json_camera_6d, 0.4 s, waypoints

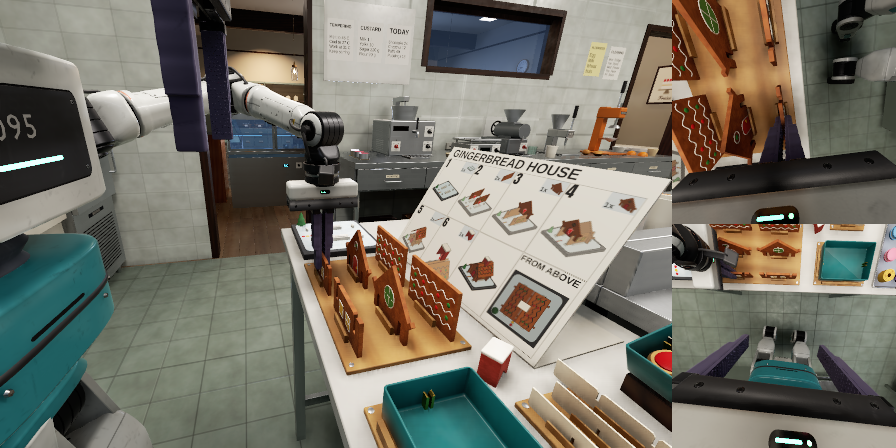R -134 -97 326, -2 94 33, 16 33 -93, 128. L -29 77 629, -2 94 34, -96 8 -26, 5. Camera 1193, 2 -94 -33
{"right": {"position": [-0.134, -0.097, 0.326], "rotation": [0.987, -0.032, 0.154, 0.156, 0.333, -0.930], "gripper": 0.128}, "left": {"position": [-0.029, 0.077, 0.629], "rotation": [0.272, 0.329, -0.904, -0.962, 0.077, -0.261], "gripper": 0.005}}

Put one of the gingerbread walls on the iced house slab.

{"right": {"position": [-0.134, -0.097, 0.326], "rotation": [0.987, -0.032, 0.155, 0.157, 0.333, -0.930], "gripper": 0.128}, "left": {"position": [-0.029, 0.065, 0.625], "rotation": [0.269, 0.327, -0.906, -0.963, 0.070, -0.261], "gripper": 0.005}}
